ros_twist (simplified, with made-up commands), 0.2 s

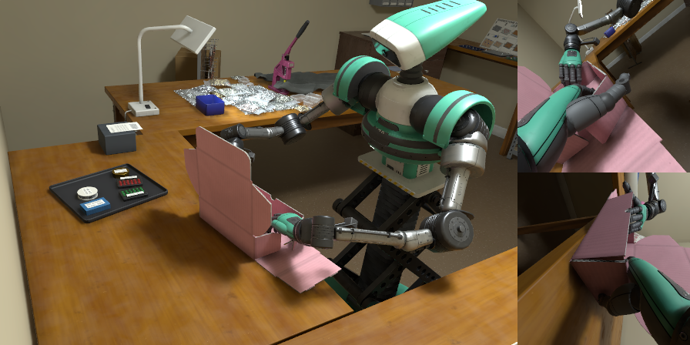R 612 -104 846, 64 15 -75, -16 99 6, 5, tips 12 44 122, 21 64 124, 4 65 125, -13 66 121, -27 67 109. L 525 128 829, -2 -34 -94, 3 94 -34, 10, tips 89 -69 78, 21 -92 126, 10 -96 123, -12 -96 121, -33 -90 109. Base. Camera 1093 914 1525, -45 -77 -46, -88 47 8

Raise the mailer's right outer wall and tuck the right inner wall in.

right_twist: {linear: {x: -0.103, y: -0.014, z: 0.000}, angular: {x: 0.01, y: 0.00, z: -0.30}}
right_gripper: {position: 0.000}
right_thumb: {thumb_x: 0.000, thumb_y: 0.000, thumb_z: 0.000}
right_index: {index_x: 0.000, index_y: 0.000, index_z: 0.000}
right_middle: {middle_x: 0.000, middle_y: 0.000, middle_z: 0.000}
right_ring: {ring_x: 0.000, ring_y: 0.000, ring_z: 0.000}
right_little: {little_x: 0.000, little_y: 0.000, little_z: 0.000}
left_twist: {linear: {x: -0.006, y: 0.001, z: -0.001}, angular: {x: 0.00, y: -0.08, z: 0.07}}
left_gripper: {position: 0.009}
left_thumb: {thumb_x: 0.000, thumb_y: 0.000, thumb_z: 0.000}
left_index: {index_x: 0.000, index_y: 0.000, index_z: 0.000}
left_middle: {middle_x: 0.000, middle_y: 0.000, middle_z: 0.000}
left_ring: {ring_x: 0.000, ring_y: 0.000, ring_z: 0.000}
left_little: {little_x: 0.000, little_y: 0.000, little_z: 0.000}
cmd_vel: {linear: {x: 0.000, y: 0.000}, angular: {z: 0.00}}
